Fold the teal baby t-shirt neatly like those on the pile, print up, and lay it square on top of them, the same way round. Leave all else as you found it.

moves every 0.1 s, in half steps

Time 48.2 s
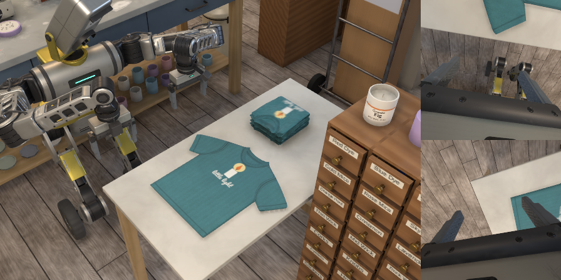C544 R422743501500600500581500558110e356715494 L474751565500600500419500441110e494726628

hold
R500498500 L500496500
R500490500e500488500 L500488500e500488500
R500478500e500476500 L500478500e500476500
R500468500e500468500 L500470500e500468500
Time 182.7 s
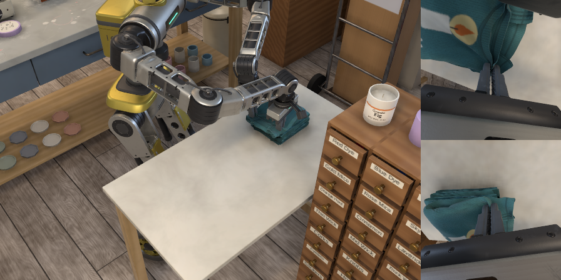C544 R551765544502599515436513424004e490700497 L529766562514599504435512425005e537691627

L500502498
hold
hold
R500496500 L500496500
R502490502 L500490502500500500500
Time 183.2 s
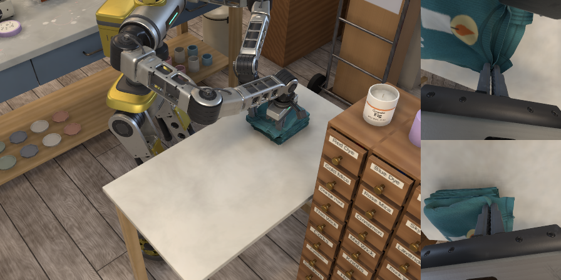C544 R551765544502599515436513424004e490700497 L529765562514599504435512425005e537691627

R504486504 L502484502
R503482506502500498500 L502480502502500498500
R503478506 L504480502502500498495
R502478504502500498500 L504482500502500498500
R502482504 L504484502
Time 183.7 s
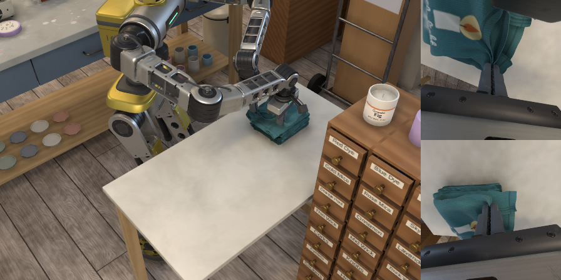C544 R551760545503599516436514425003e490698496 L530760562515599505435514425003e537688628

R504486500 L502488502
L502494502
hold
hold
hold
L500506500
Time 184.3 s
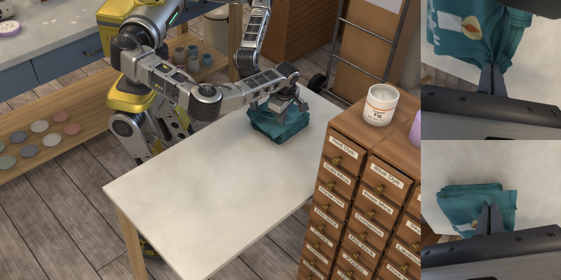C544 R552758545503599516436515425003e490697496 L530759563515599505435514425003e537687628

L500512500
L498516500
L498516500
L498514498
L498512498500500500515
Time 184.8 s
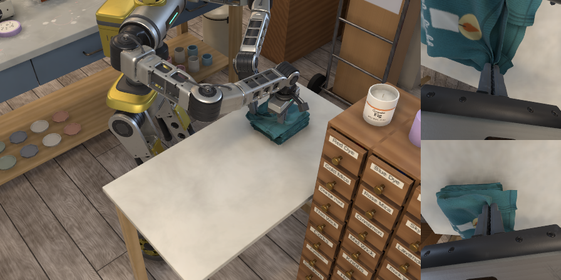C544 R552758546503599516436514425003e490697497 L530762563515599506435514425003e537689627

L500508498500500498510
hold
hold
hold
hold
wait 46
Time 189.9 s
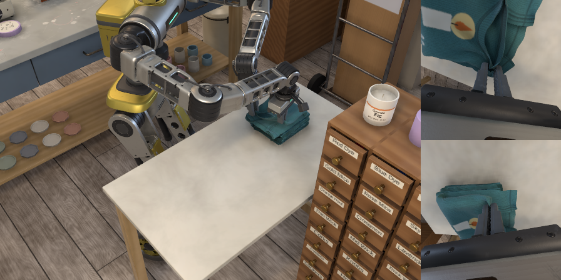C544 R552758545503599516436514425003e490697496 L530763562516599506435515425013e537689627

L502500498500500502496
L502500496500500502494
L500500496
hold
L500500498
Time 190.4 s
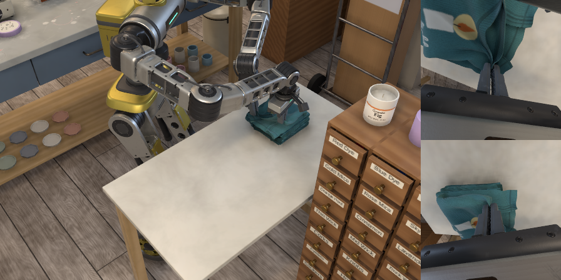C544 R552758545503599516436514425003e490697496 L530763562515599506435514425005e537689626

L500500498500500498495
hold
L500500498500500500500
hold
L500498500
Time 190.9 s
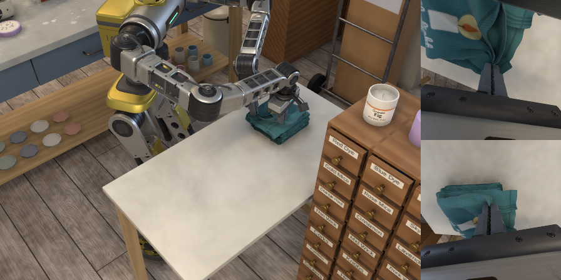C544 R552758546503599516436514425003e490697496 L530763561516599506436515425003e537689626

L500494502
L502490502
L502488504
L504486504
L504484504
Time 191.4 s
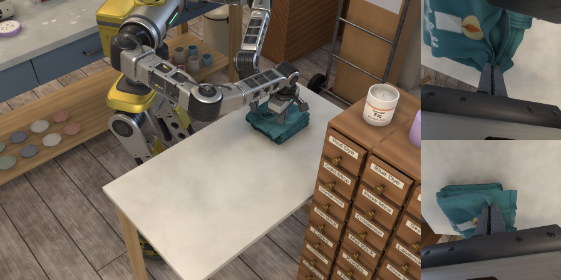C544 R552758545503599516436515425003e490697496 L531760562516599506435514425003e537688627

L504484504
L504488504
L502492504
L502494502
hold
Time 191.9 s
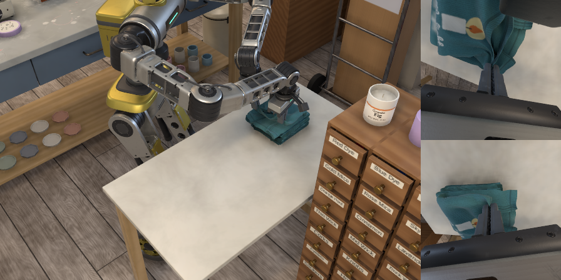C544 R552758546503599516436515425003e490697496 L532758563516599506435515425003e538686628

L500500500
hold
R500498500 L500500500
R500494500 L502496502
R502490500500502498500 L504490502
R502484502 L506486503500502500500
R504482504500502500500 L506484505
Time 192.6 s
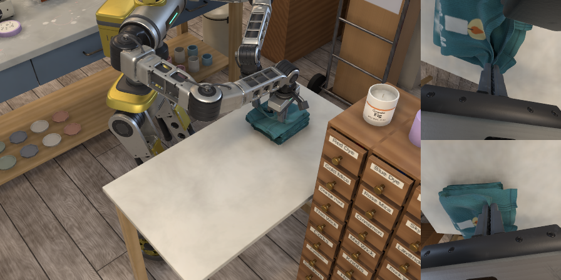C544 R552757546504599516435515425003e490696496 L532756563516599506435515425003e538685629

R507480507 L505482507500502500500
R507478507502502500500 L507482507500504500500
R507478507502504500500 L509480509
R507478509500504500500 L509478509502502500500
R511478511500504500500 L511476509502504500500
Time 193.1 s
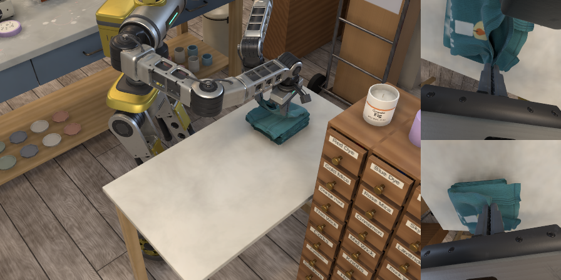C544 R554750548504598517433515427003e492693498 L534750566516599506433515427003e538682632

R513478511500504500500 L513476509500504500500
R513476511 L513478511500504500500
R511476511500504500500 L515478514500504500500
R513474509500504500500 L516476516500504500500
R517470510500504500500 L520474518500504500500
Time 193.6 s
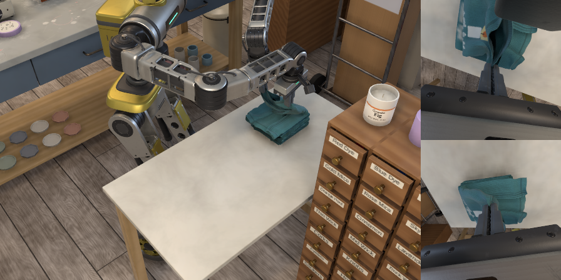C544 R557744551505598517431515430003e495690501 L538744569516599505430515430003e539678637

R519472514500504498500 L522474518500504498500
R520474518500504498500 L524474519502504498500
R522474518500506500500 L526472521502504500500
R522474518502506500500 L526472523500504500500
R522476520502504498500 L526474523500504498500
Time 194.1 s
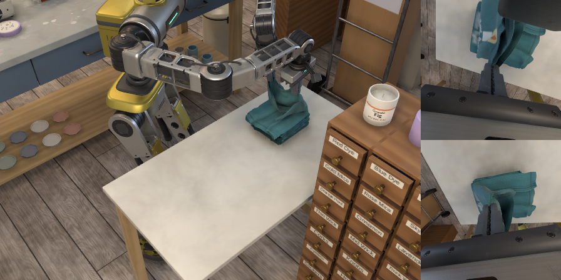C544 R563736555506598517427516433003e499686508 L545736575517598505428515433003e539675644

R524476519500504498500 L528478521502506498500
R524478519500504498500 L528480521
R524480519500504498500 L526482521502504498500
R524482517502502498500 L524484521
R524482517502502496500 L524486521502502496500
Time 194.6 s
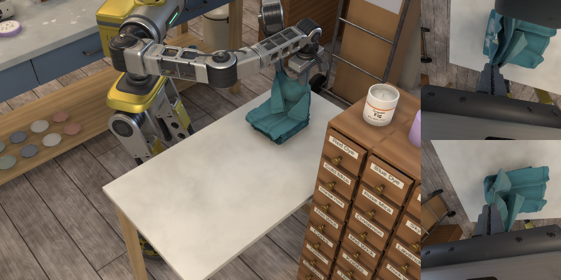C544 R570730560508598518426518436003e502683516 L552731581518598505425518436003e539672650

R522486518502502496500 L524486519
R522486520502502496500 L524486519502500498500
R522488520 L524486519502502496500
R520488518502500496500 L524486517502502496500e497486510
R520488516 L522488516
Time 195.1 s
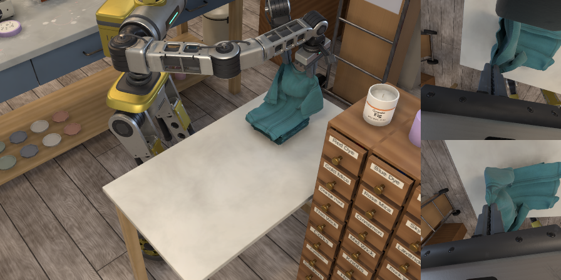C544 R576726566511597520426521437003e505681524 L559727586521597507425521437003e538670653

R521490514502502498500 L520490516502500498500
R519492514502502498500 L518494516502502496500
R519494512 L519494514
R517496512500502496500 L517496512502500498500
R515496514 L515498512502500498500
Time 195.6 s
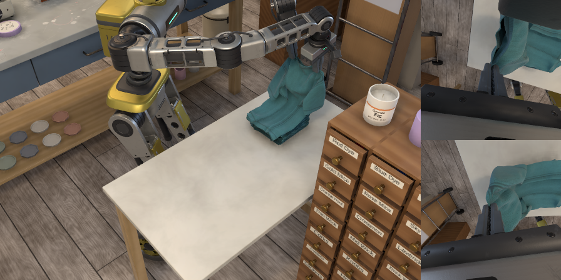C544 R581724570513597521425524438003e506680533 L565725590523597509425523438003e538669656

R515496510 L511498509
R511498509502500498500 L509496509
R507498507
R502500500
R500500500 L500500498
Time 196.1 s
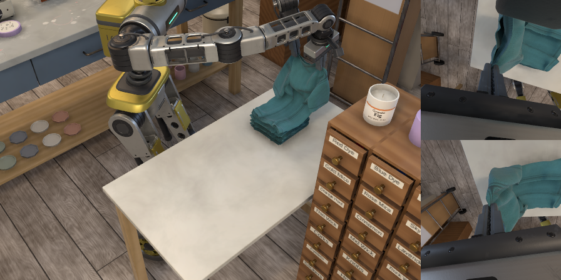C544 R584724571514596522425525439003e507679539 L567724592524597509425524439003e538669657

hold
hold
hold
hold
hold
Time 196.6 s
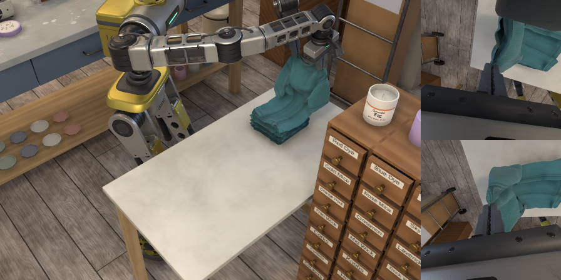C544 R584724571514596522425525439003e507679539 L567724591524597509425524439003e538669657

hold
hold
hold
hold
hold
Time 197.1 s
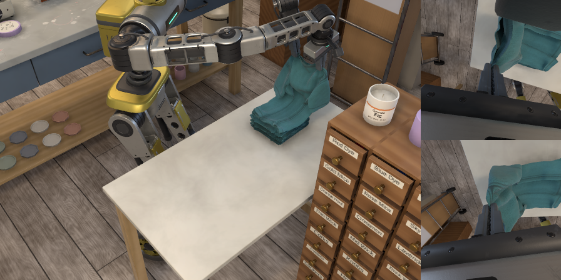C544 R584724571514596522425525439003e507679539 L567724591524597509425524439003e538669657

hold
hold
hold
hold
R498490498500500502500 L498490500
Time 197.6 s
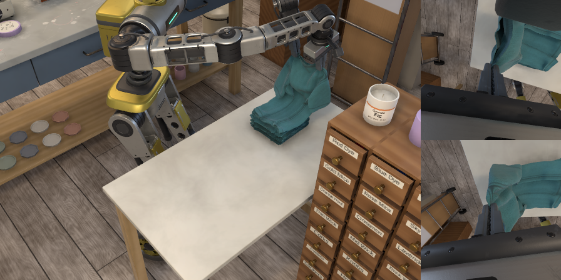C544 R584724571514596522425525439003e507679539 L567724591524597509425524439003e538669657

R494478495 L494482497
R492472495 L492476495
R491474491498500502500 L493474491
R489472491 L491472491500500502500
R489468493 L489470491
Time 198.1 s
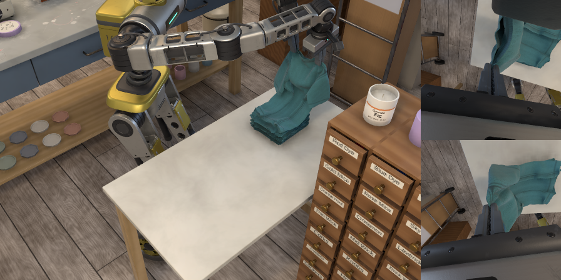C544 R581717570513597521425523438003e506676537 L565718590523597509425523439003e537666656

R487468491498498502500 L487466491498500502500
R485466488 L487462491
R483462488500500502500 L485458488498500502500
R483460486500500504500 L484456484
R482456484 L482458484500500502500
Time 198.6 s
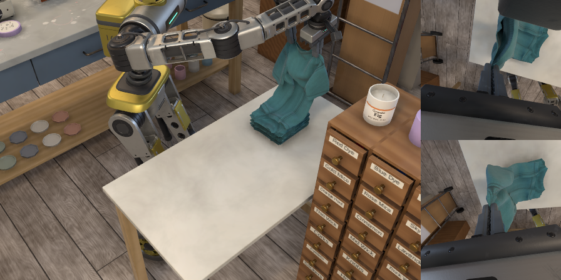C544 R577707566511597520425521438003e505670532 L561707587522597507424521438003e536661653

R479456486498500502500 L479460486498498504500
R478454484496500504500 L478458482498500504500
R474452481 L476454479498500504500
R472446477497500506500 L472448477495500506500
R469442473495500506500 L470446477495500506500
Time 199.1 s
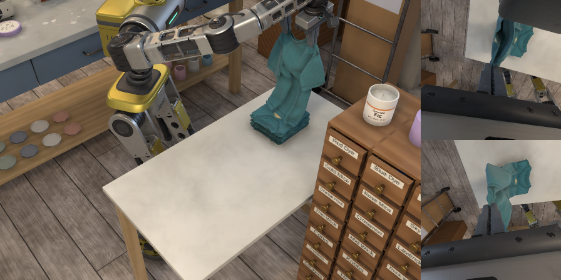C544 R571693561508598517424517437003e502663528 L554694581518598504424516437003e534656649

R466444474495498506500 L470446475496500504500
R465450470495500506500 L469450473496500504500e483468474
R465462470495500506500 L465460470497500506500e480468478
R465474472495500506500 L463472472495500506500e480468480
R465488470495500506500e480486460 L463486470495500506500e486478482
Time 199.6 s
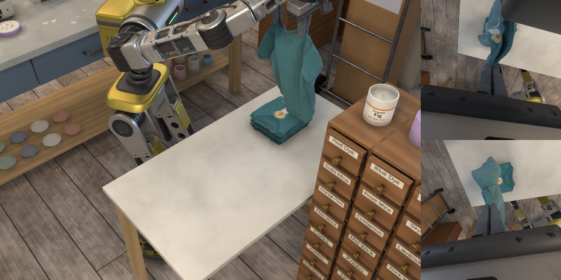C544 R561681553503599513424511436003e498657522 L545682574513599501423511437003e529647642

R463498468e475482449 L463498466495500506500
R461502464498500504500e471484449 L460502462496500504500
R460504460497500506500e469482453 L456500461496500504500
R460502460497500506500e466480456 L456498461495500506500
R460504460495500506500e466482460 L458500460
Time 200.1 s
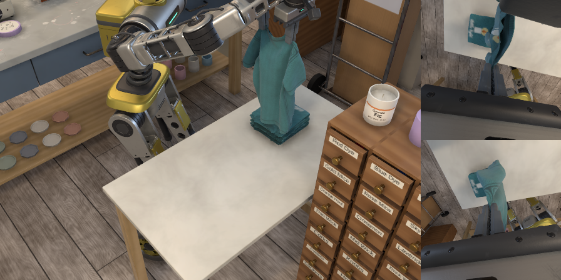C544 R551681544500599510423506436003e490652509 L534682565510600497423506436003e527646635

R460504460495500506500e466486462 L460502458498500504500
R460500458498500504500e464490460 L460500460495502506500
R460500462498500504500e465488466 L461502464495502506500
R461502466495500506500e465486472 L463504466496500504500
R463502468495500506500e468490475 L467504469496500504500
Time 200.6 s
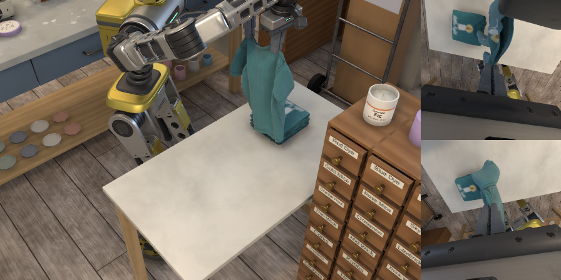C544 R539682532495600506423500436003e480649499 L522682553505600494423500436003e524645626

R465502470498500504500 L469506471496500504500
R467506470498500504500e472496477 L469508471498500504500
R471512471498500504500e470492481 L471508471498500504500
R472512475498500504500e474496481 L470510475496500504500
R472512477498500504500e478502482 L472514479496500504500
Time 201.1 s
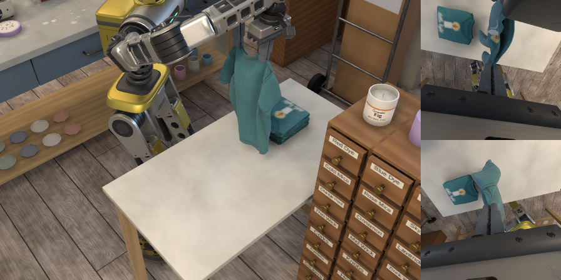C544 R530684524492600504423496436003e472647492 L513684545502600491423495436003e522646620

R476512477496500504500 L476514479498500504500
R478514480498500504500 L476512479498500504500
R480514480498500504500 L480512480498500504500
R480512480 L482512480
R482510484498500502500 L482510482498500502500
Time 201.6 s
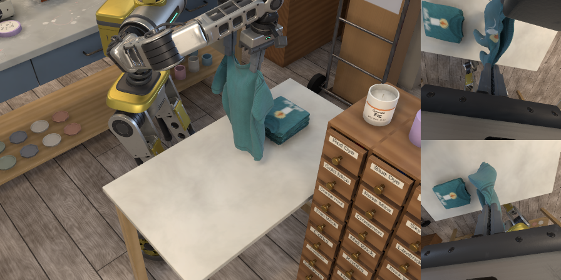C544 R524688519489599501424492436003e466649487 L507688539499599489423492436003e520648615

R483510486498500502500 L481510486
R485510488498500504500 L483510488498500502500
R487510491 L487510491498500502500
hold
R498502500 L498502498
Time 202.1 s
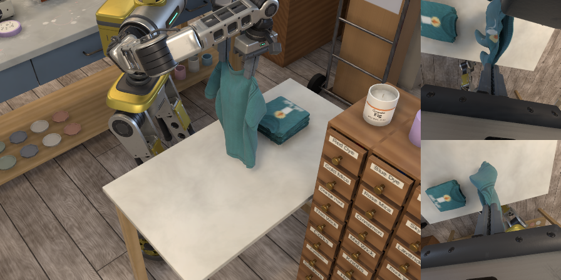C544 R520690516487599500424490436003e464651485 L503690536498599487423490437003e519649613

hold
hold
hold
hold
hold
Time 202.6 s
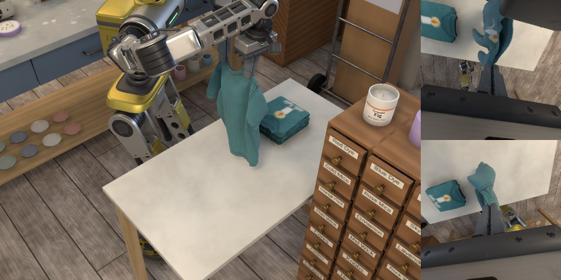C544 R520690516487599500424490436003e464651485 L503691536498599487423490437003e519649613

hold
hold
R502500502 L502500502 B500500499
B500500497
R502500502 B500500496
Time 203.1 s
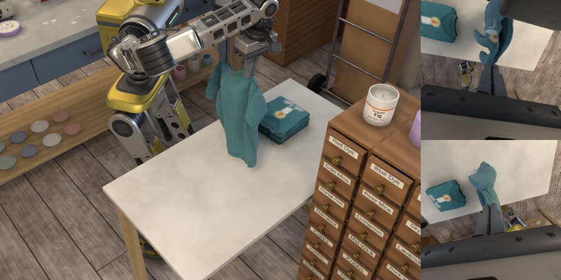C544 R520690516487599500423490436003e464651485 L503691536498599487423490437003e520649613

R504500502500498500500 L502500502500498500500 B500500494
R506500505 L504500504 B500500493
R505500507500498500500 L506498505500498502500 B500500491
R507498507500498500500 L505498507500498502500 B500500490
R509498509500496500500 L507500507500496500500 B500500489
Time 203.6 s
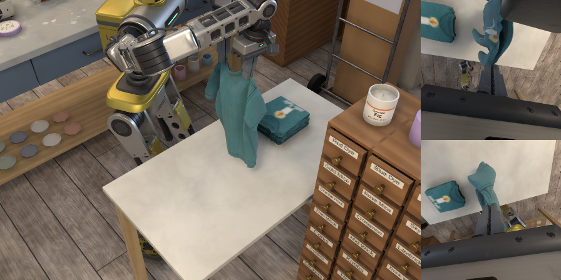C544 R519690515487599500423490437003e462650485 L503690535497599487423489438003e521649611

R511500511500496500500 L509500509 B500500488
R513500513500496500500 L509500511500496500500 B500500486
R515500514500494500500 L511500511500494500500 B500500485
R516500516500494500500 L511500511500494500500 B500500484
R518500516500494498500 L513500513500494500500 B500500483
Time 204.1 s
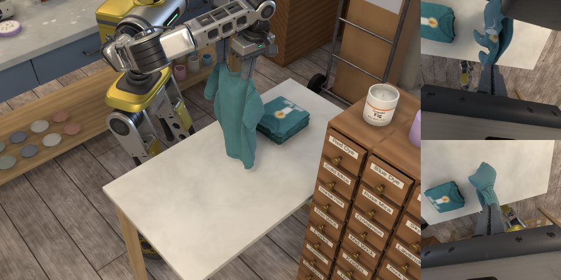C544 R518690514487599500422490438003e460650487 L502690535497599487422490438003e523649610

R518500518500494498500 L515500514500494500500 B500500482
R518500518500494500500 L515500516500494500500 B500500481
R520500520500494500500 L516500516500494500500 B500500480
R522500522500494500500 L516500516500492500500e508492519 B500500479
R524500523500492500500 L516500518500492500500 B500500479
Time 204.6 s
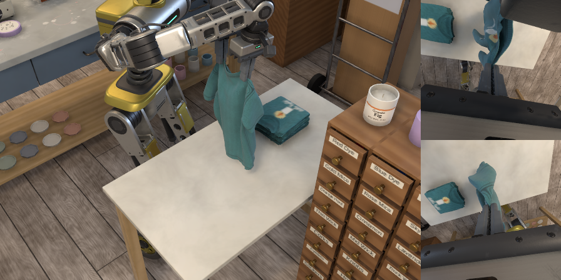C544 R517690513487599500421490439003e457649489 L501691534497599487421490439003e527648608

R524500523500492500500 L518498520500492500500 B500500478
R524500523500492500500 L520500520500492500500 B500500477
R526500525500492500500 L520500518500492500500 B500500477
R526500525500490500500 L518500520500492500500 B500500477
R528500525500490500500 L520500522502492500500 B500500476
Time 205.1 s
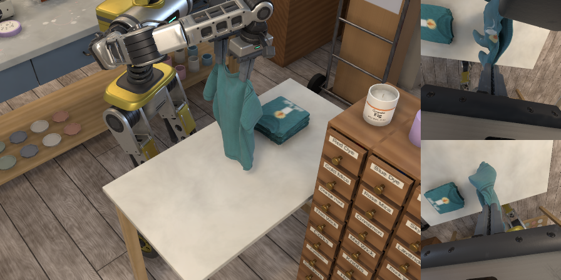C544 R517690513487599501421490439003e456649493 L501690534497599487421490440003e531647606

R528500525500492500500 L522500520502490500500 B500500476
R527500527500492498500 L520500520500490500500 B500500476
R527500527500490498500 L520500522500490500500 B500500476
R527500527500490500500 L522500522500492500500 B500500476
R527500527500490500500 L522500520500492500500 B500500476
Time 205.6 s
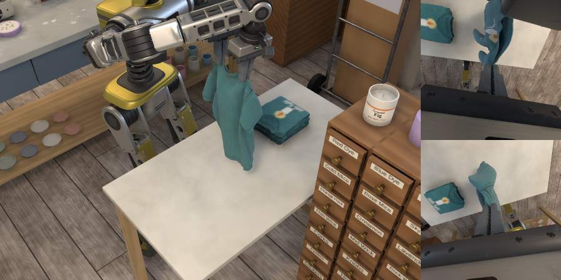C544 R516690512487599501421490440003e454649497 L501690534497599488421490440003e536647603

R528500525500490500500 L522500520500490500500 B500500477
R528500525500492500500 L520500520500490500500 B500500477
R527500527498492500500 L520500520500490500500 B500500477
R527500527498490500500 L520500520500492500500e511494527 B500500478
R526500525500490500500 L520500520500492500500 B500500479
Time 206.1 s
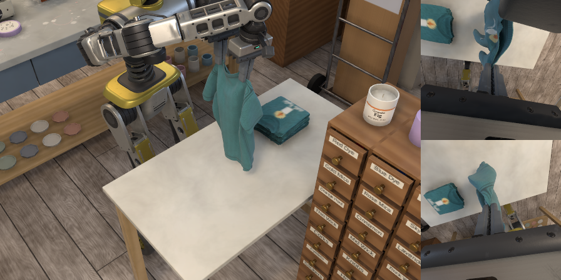C544 R517690512487599500421490440003e453649502 L501691533497599488421490440003e540647601

R526500525500492500500 L520498520500492500500 B500500479
R526500523500492500500 L518500520500492500500 B500500480
R524500523500492498500 L518500518500492500500 B500500481
R524500523500492498500 L518500518500492500500 B500500482
R522500520500492500500 L516500518500492500500 B500500483
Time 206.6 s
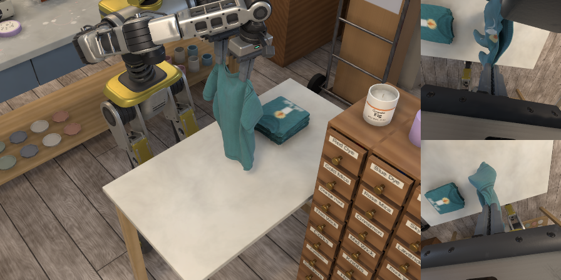C544 R517690513488599500421490439003e453650507 L501690534497599487421490440003e543647599

R522500520500492500500 L516500516500492500500 B500500484
R520500520500494500500 L515498514500494500500 B500500485
R518500518500494500500 L513500513500494500500 B500500486
R516500516500494500500 L513500513500494500500 B500500487
R516500516500494500500 L513500513500494500500 B500500489
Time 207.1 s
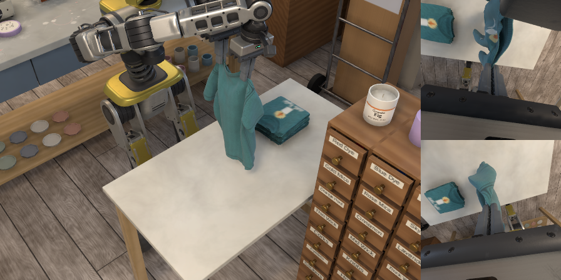C544 R517690513487599500422490439003e454651512 L501690534497599487421490439003e546648598

R516500516 L511500511 B500500490
R515500514500496500500 L511500511500496502500 B500500491
R511500511500496500500 L509500509500496502500 B500500493
R509500509500496500500 L507500507500496500500 B500500495
R509500509 L505500507 B500500496
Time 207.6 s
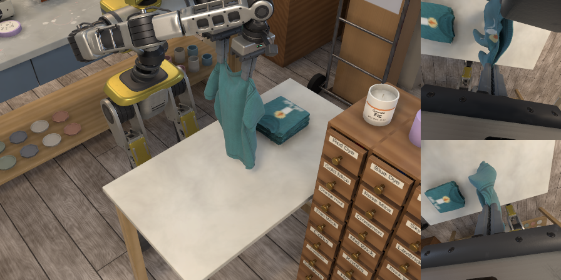C544 R518690514487599500422490438003e455652516 L502691535497599487422490438003e548648598

R507500507500498500500 L505500507500498500500 B500500497
R506500505 L504498504500498500500
R504500504500498500500 L504498502
R502500502 L502500502
R502500502 L502500502500498500500
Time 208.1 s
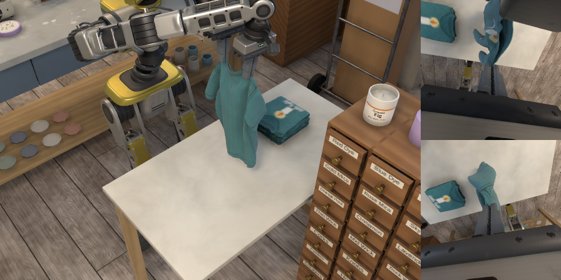C544 R519690515487599500423490437003e456653518 L503690536497599487423490438003e548649599

hold
hold
hold
hold
hold
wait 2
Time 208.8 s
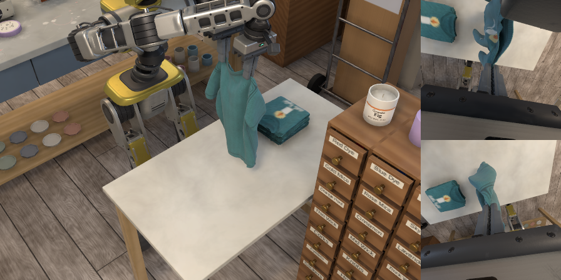C544 R519690515487599500423490437003e456653518 L503690536497599487423490437003e548649599

R491500493 L491500493
R482500484498500502500 L482500484498500502500
R474498475498500504500 L472498477498500504500
R469498471498500504500 L467498472498500504500
R463500466498500504500 L459500466496500504500
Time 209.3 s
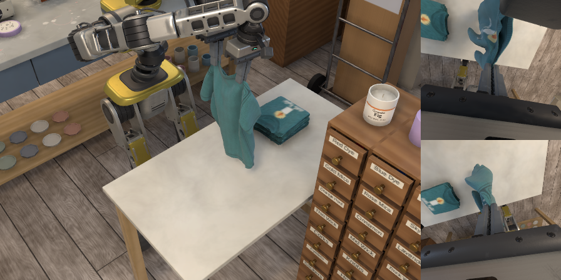C544 R513690509485599498423487437003e452651513 L496690530495599486423487437003e545648593

R456500461495500506500e463484472 L451504463495500506500
R450500457495500506500e456478475 L444504460495500506500
R448502455495500506500e454482473 L440504458493500505500
R445504452495500506500e454480477 L440502454493500507500
R443504452493500507500e454480479 L445500450493500507500
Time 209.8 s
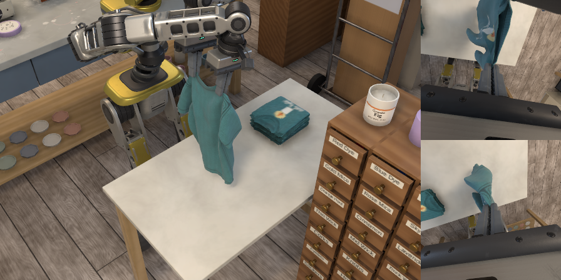C544 R499691497480598494424480438003e440646505 L481691518490598481424480438003e537647582

R443500450493498507500e454486477 L443498450493500507500
R441498450495498508500e454492477 L439500452493500507500
R439500450495500508500 L437502451493500507500
R441504452493500507500 L437502449493498507500
R443506452493500509500 L443502452493498509500
